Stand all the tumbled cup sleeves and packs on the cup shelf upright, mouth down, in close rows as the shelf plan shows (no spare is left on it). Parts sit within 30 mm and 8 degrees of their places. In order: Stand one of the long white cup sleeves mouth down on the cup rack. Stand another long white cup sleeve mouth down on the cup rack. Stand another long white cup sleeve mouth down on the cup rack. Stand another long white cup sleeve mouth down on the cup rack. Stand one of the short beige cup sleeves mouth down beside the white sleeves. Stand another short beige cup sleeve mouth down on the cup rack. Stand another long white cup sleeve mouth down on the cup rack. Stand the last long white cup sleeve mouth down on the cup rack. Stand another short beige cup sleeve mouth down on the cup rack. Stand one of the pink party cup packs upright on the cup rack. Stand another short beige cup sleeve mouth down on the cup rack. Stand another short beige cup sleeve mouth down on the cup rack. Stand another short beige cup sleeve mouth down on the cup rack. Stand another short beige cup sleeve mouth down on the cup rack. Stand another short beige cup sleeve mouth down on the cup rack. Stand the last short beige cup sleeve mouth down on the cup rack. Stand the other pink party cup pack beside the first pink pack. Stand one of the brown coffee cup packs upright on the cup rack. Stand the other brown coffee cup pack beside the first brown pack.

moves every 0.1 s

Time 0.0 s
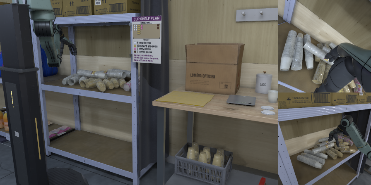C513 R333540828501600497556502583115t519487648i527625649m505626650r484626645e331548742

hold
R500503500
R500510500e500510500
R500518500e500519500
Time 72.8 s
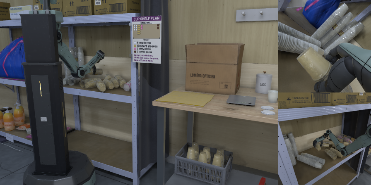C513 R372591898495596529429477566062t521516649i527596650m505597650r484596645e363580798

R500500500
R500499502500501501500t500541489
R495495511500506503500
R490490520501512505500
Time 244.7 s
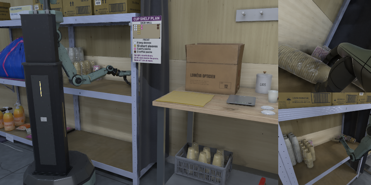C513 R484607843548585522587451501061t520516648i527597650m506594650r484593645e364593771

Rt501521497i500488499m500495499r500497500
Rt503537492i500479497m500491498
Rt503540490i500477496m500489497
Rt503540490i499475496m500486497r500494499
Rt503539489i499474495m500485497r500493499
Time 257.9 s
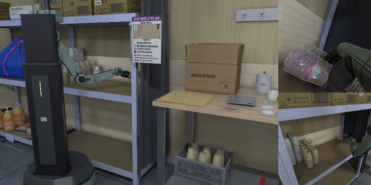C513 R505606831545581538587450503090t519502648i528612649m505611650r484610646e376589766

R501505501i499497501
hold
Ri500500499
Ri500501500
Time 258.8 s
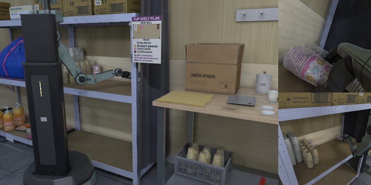C513 R505607831545581538587450503080t519507649i527607650m505606650r484607645e376589766

Rm500495500r500495500
Rt500498500i500501500m500495500r500495500
Rm500495500r500495500
Rm500495500r500495500
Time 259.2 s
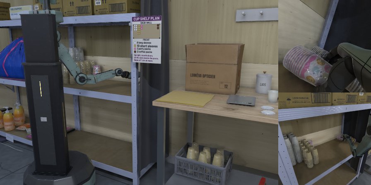C513 R505607831545581538587450503078t519507649i527607650m505601650r484601645e376589766

Rm500495500r500495500
Rt501507500i500496500m500498499r500499500
Rt501524499i500487500m500495499
R500499500t502539495i500479499m500491498r500502500
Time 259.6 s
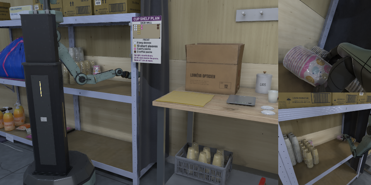C513 R505607831545581537587450503074t520509649i527605650m505599650r484598645e376589766

R498492499t502541493i500478499m500488498r499500500
R496484498t503540492i500475498m500484497
R494477498499498499500t504540492i500474498m500483497r500497500
R490472500498496499500
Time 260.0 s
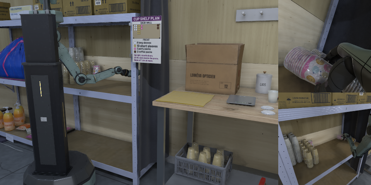C513 R503601830545581537587450504070t519513649i527605650m505599650r483598645e375589766

R484473504497493497500
R479477508495490495500
R479483509495489495500
R483488509496490496500
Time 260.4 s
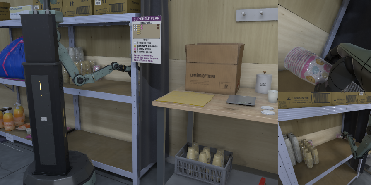C513 R495591833545581538582446519070t519512649i527604650m505599650r484596645e372591764

R490494506497494497500
hold
R500500500
hold
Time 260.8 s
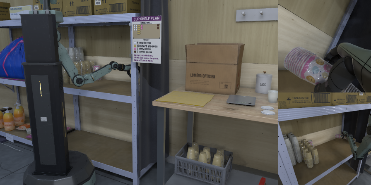C513 R492590835545581538579444525070t519512649i527604650m505599650r484596645e371592764

R498499501500499500500
R485495508498496499500
R471490516495491497500
R461488522492485493500
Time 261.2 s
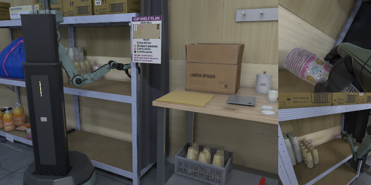C513 R485588838544581538576444532070t519512649i527604650m505599650r484596645e368593764

R457487526490481491500
R457489527489478490500
R458490526489476489500
R459493524489476488500
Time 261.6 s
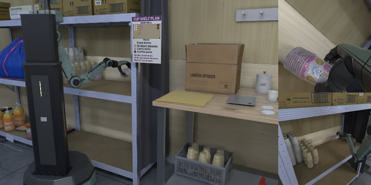C513 R466583850545580538551441563070t519512649i527604650m505599650r484596645e363595763

R460494522490476488500
R460494522492475488500
R461494522493475488500
R462495521493475487500
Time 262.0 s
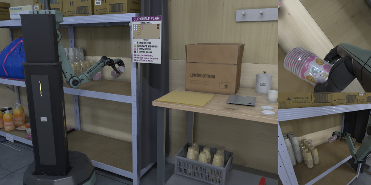C513 R447581859546577544512445583070t519513649i527604650m505599650r484596645e361596764

R462495521494474487500
R463496520495474487500
R464496520496475487500
R465496520496475487500
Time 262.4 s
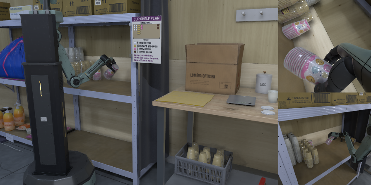C513 R430580868544571555469455584070t519513649i527604650m505599650r484596645e362595767

R466497519497475487500
R466498518498474486500
R466498518499474486500
R466498518500475487500
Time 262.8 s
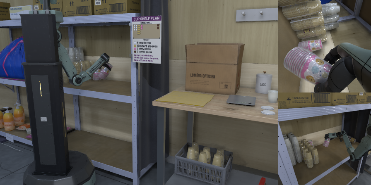C513 R414579875535564568431469565070t519513649i527604650m505599650r484596645e365592772

R466499518501475487500
R467500518501474487500
R468500518502474487500
R468501518504474487500
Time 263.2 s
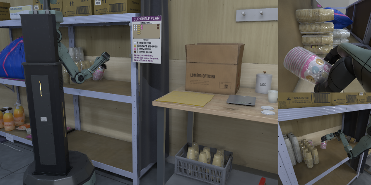C513 R399579883519557580407485533070t519513649i527604650m505599650r484596645e367589779

R468502518505475487500
R468502519506475487500
R468503519507475488500
R469504519507476490500
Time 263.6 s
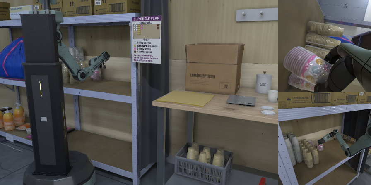C513 R385581891497546589400504494070t519513649i527604650m505599650r484596645e369584788

R472506520508478491500
R475509520507481492500
R479511519506485494500
R484511518504491496500
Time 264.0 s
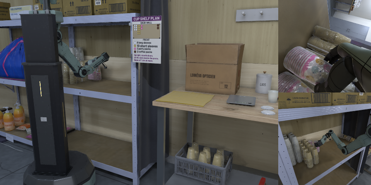C513 R373585899475538589407518467070t519513649i527604650m505599650r484596645e369579797

R490510515502495498500t504539492i499475497m501484497
R496506508501498499500
hold
R500500500
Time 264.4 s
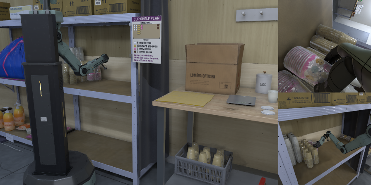C513 R371588904472536589409521463070t520512649i527604650m506599650r484596645e368577800

hold
hold
R500501502
R500502503499500499500
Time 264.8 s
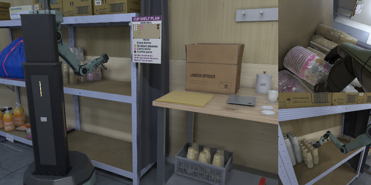C513 R371588904472537589409521463070t520512649i527604650m506598650r484596645e368577801

R500503504
R499504504
R499504504
R500503504
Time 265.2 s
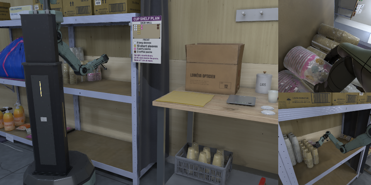C513 R370590906472537589410521463070t520512649i527604650m506598650r484596645e368576802

R500502504500500499500
R500503502
R501503500
R501504500
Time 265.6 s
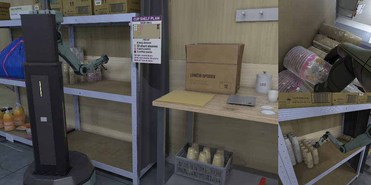C513 R371591907473538589410522463070t521512649i527604650m506598650r484596645e368575803

R500504500
R500504500t502540491
R500500500
R500499500
